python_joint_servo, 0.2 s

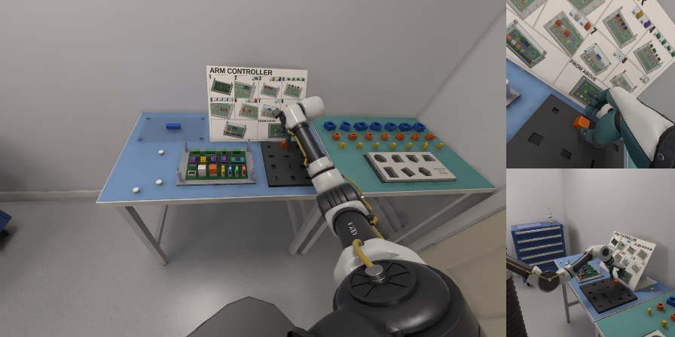R joints 40 44 74 27 -73 18, 567 -590 64, 0 0 -100, 87 -49 0, 31, tips 15 24 124, 24 69 125, 6 70 125, -10 40 66, -21 39 60. Torso joints 221. Base. Head -36 40. Camera 135 -55 574, 51 -45 -73, -58 -81 9
arm.servo_j([0.692, 0.765, 1.292, 0.479, -1.277, 0.306])
arm.gripper.move(0.031)
arm.move_thumb(0.015, 0.024, 0.124)
arm.move_index(0.024, 0.069, 0.125)
arm.move_middle(0.006, 0.070, 0.125)
arm.move_ring(-0.010, 0.040, 0.066)
arm.move_little(-0.021, 0.039, 0.060)
torso.move(0.221)
base.move(0.000, 0.000, 0.000)
head.move(-0.627, 0.697)

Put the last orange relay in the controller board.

arm.servo_j([0.688, 0.763, 1.291, 0.475, -1.274, 0.312])
arm.gripper.move(0.030)
arm.move_index(0.024, 0.070, 0.125)
arm.move_middle(0.006, 0.069, 0.125)
arm.move_little(-0.021, 0.039, 0.059)
